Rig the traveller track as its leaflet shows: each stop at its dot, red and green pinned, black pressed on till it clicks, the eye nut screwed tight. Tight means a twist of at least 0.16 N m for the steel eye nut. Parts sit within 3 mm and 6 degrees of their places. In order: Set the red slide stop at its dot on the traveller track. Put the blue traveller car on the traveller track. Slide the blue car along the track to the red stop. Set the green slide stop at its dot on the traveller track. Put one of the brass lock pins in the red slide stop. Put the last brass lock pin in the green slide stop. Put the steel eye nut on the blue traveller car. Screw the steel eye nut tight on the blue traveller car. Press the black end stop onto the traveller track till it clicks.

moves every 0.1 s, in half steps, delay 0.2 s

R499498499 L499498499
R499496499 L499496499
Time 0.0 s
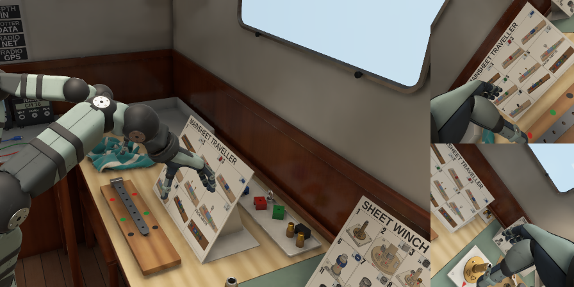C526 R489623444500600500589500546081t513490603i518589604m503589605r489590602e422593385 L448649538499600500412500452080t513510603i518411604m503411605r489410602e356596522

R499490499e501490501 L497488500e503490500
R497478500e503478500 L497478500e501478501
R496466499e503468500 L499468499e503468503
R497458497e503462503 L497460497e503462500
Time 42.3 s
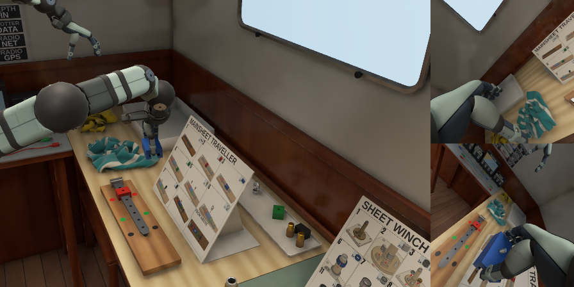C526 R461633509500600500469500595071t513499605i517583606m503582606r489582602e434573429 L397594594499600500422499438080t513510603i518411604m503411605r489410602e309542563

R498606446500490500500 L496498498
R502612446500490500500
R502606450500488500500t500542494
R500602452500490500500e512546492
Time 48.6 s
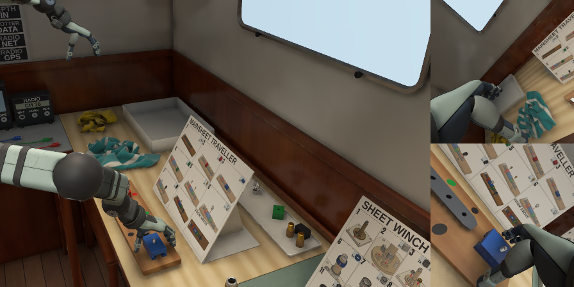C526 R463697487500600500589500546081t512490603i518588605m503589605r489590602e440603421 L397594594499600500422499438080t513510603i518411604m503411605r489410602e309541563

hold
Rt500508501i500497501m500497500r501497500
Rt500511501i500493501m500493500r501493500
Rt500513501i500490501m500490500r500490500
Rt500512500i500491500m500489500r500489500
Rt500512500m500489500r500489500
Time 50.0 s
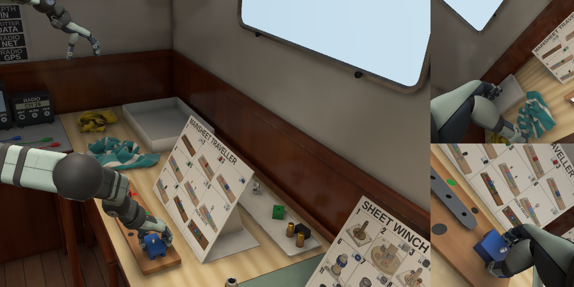C526 R463698487500600500589500546041t513512605i517566606m503566606r490566603e440603421 L397594594499600500422499438080t513510603i518411604m503411605r489410602e309541563

R498496502t503539484i499477494m501485496
R496496506r501494499
R494498510t502538485m501486497
R490498516t502536486i500479495m500487497
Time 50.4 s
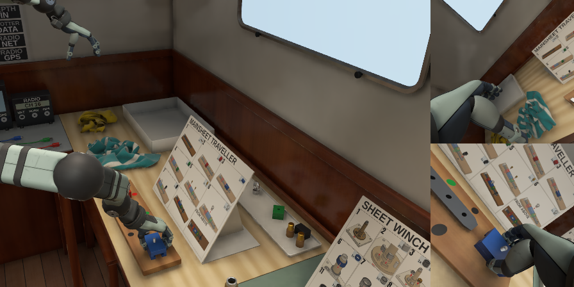C526 R463698487500600500589500546038t514516604i517567605m503566605r489566602e440603422 L397594594499600500422499438080t513510603i518411604m503411605r489410602e309541563

R484496522t501533488i501481496m500488497r500495499
R478496534t501530490i501483497m500489498r500496500e510506536
R470496550t500528491i500484497m501490498
R460496568t500527492i500485497
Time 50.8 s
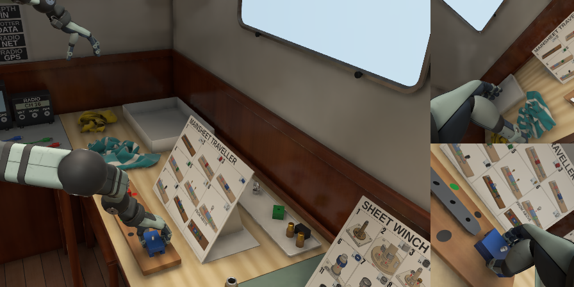C526 R462698491500600500589500546038t514516604i517566605m503566605r490565602e442603425 L397594594499600500422500438080t513510603i518411604m503411605r489410602e309541563

R452494588502500498500t500525493i500486498m501491498
R446496600i500487498
R444498602t502524493i499488498e497514624
R446498600t502524494r500496499e483518616
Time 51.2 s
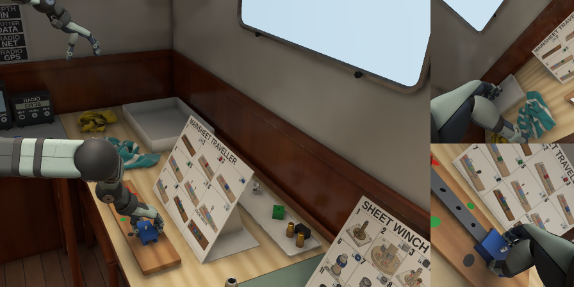C526 R454697504500600500589500546039t512515604i518566605m504566605r489566603e444604441 L397594593499600500422500438080t513510603i518411604m503411605r489410602e309542563

R448498600t502525493
R452496592t503528492i500486498m500490498
R456496582t503530491
R468496560
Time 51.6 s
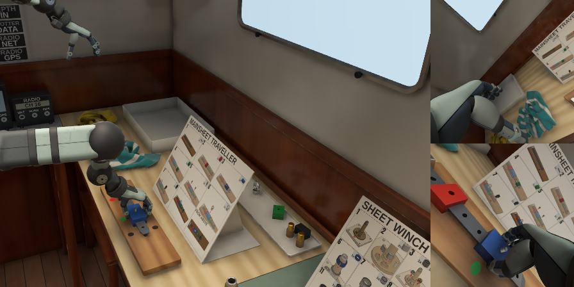C526 R445698523501600500589499546039t512515604i517566605m504566605r489566602e441607466 L397594594499600500422499438080t513510603i518411604m503411605r489410602e309541563

R480496538
R490496516
R498498504500500500500t503528492m500491498
hold
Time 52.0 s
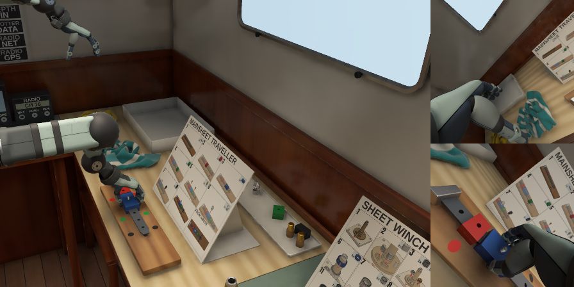C526 R436697540501600500589499546038t512515604i518565605m503566605r489566602e435608481 L397594594499600500422499438080t513510603i518411604m503411605r489410602e309541563

hold
Rt503527493i499488498
R502498496
R504498490
R506498488
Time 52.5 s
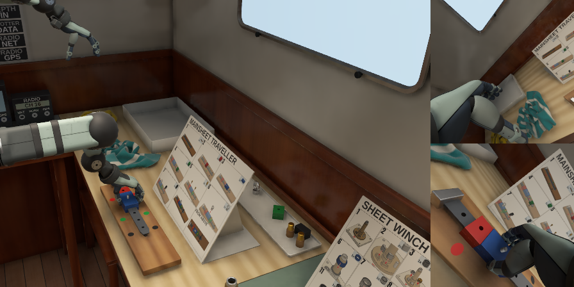C526 R436697540500600500589500546039t512515604i518565605m503566606r489566602e435608481 L397594594499600500422500438080t513510603i518411604m503411605r489410602e309541563

R504498492
hold
hold
hold
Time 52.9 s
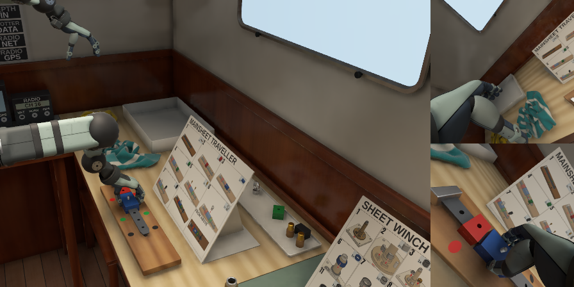C526 R436697539500600500589500546039t512514605i517565605m503565606r489566602e435608480 L397594594499600500422499438080t513510603i518411604m503411605r489410602e309541563

Rt501514498i500494499m500496499r500498500
Rt501500500i500500501m500499500r500499500
R500496498t500499500i500501500m500501500r500501500
R498492496i500501500
R498474496t500501500i500501500m500502500r500502500
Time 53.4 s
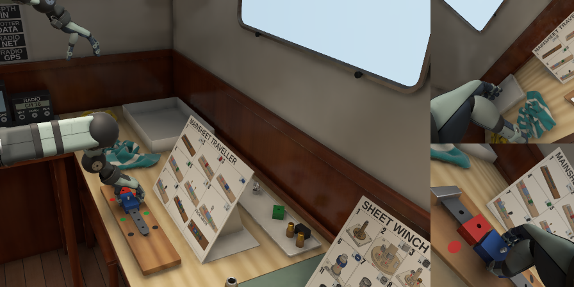C526 R437697539500600500589500546041t512512605i517566606m503566606r489566602e435608480 L397594594499600500422499438080t513510603i518411604m503411605r489410602e309541563

R500452494t500500499i500502500r500502500e506478488
R508430482500492500500t500496500i500505500m500505500r500505500
R520418462500482500500t500492500i500508500m500508500r500508500
R536416442500470500500t500492500i500508500m500508500r500508500
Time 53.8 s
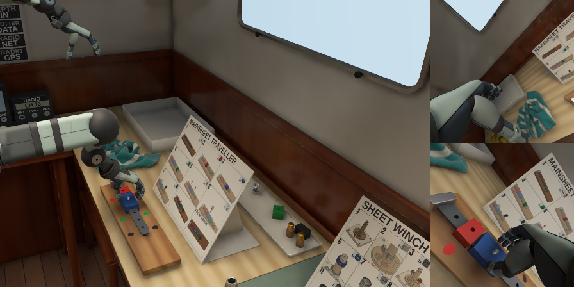C526 R437690539500600500588500547043t512512604i517568606m503568606r489568602e436605479 L397594594499600500422499438080t513510603i518411604m503411605r489410602e309542563

R546420426500462500500i500504500m500504500r500505500
R550422418500458500500r500501500e519472334
R550424420500458502500i500499499
R552426420500458500500
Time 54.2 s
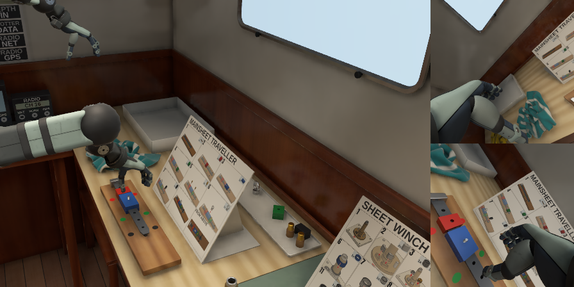C526 R445673526501600500575499566059t512504604i517575606m503575606r489576602e442593457 L397594594499600500422499438080t513510603i518411604m503411605r489410602e309542563

R550430418500456500500
R550426418500456500500t500501500
R548424420500458500500
R548426420498458500500
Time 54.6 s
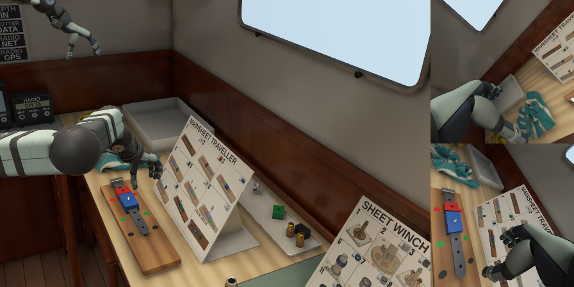C526 R455660511500600501555499584059t512503604i517574605m503575606r489575602e440591424 L397594594499600500422499438080t513510603i518411604m503411605r489410602e309541563

R550426422498456500500
R550426422498456500500
R546428426498460500500
R536438440500466500500e500478512
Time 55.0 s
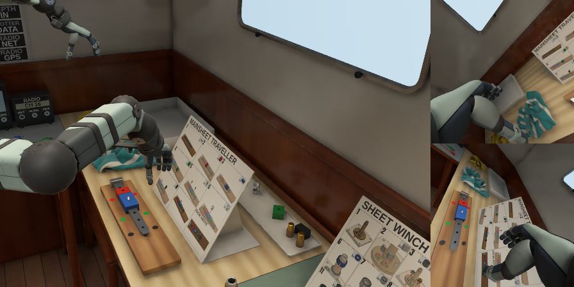C526 R467642492500600501522499597058t512504604i517574605m503575606r489575602e433591409 L397594594499600500422500438080t513510603i518411604m503411605r489410602e309541563

R526452458500476500500e506480522
R512474478498486500500
hold
R496498500
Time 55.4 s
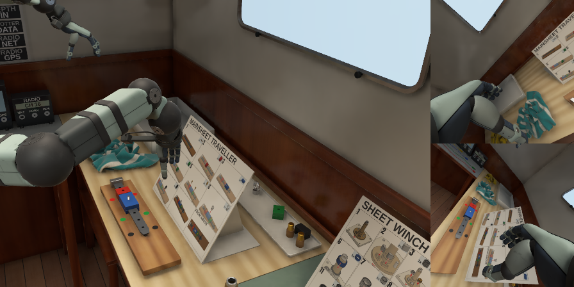C526 R475630480500600502501498600058t512504604i517574605m503575606r489575602e432588409 L397594594499600500422499438080t513510603i518411604m503411605r489410602e309542563

hold
hold
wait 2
R496500502
hold
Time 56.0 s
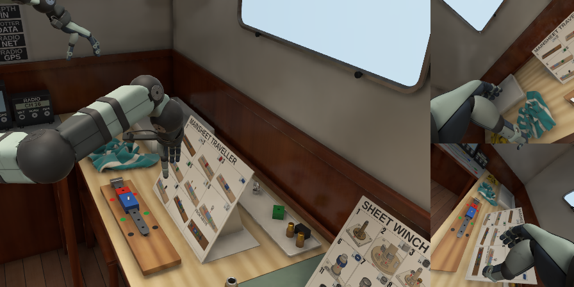C526 R475630479500600501500499600058t512504604i517574605m503575606r489575602e432587410 L397594594499600500422500438080t513510603i518411604m503411605r489410602e309541563

hold
hold
B502499500
B507497502
B514495504
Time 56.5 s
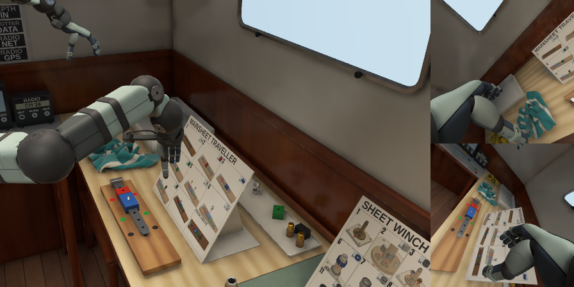C526 R475630480500600501500499600058t512504604i517574605m503575606r489575602e432587410 L397594594499600500422499438080t513510603i518411604m503411605r489410602e309541563

B522492506
B529489507
B536486509
B542484510
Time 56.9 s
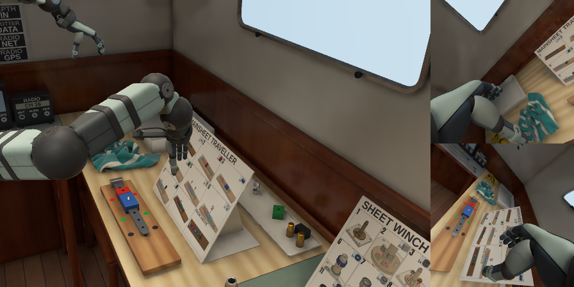C526 R481630484500600501498499600058t512504604i517574605m503575606r489575602e438587413 L402594597500600500423500437080t513510603i518411604m503411605r489410602e314542565

B547483512
B551481513
B554480514
B556479514
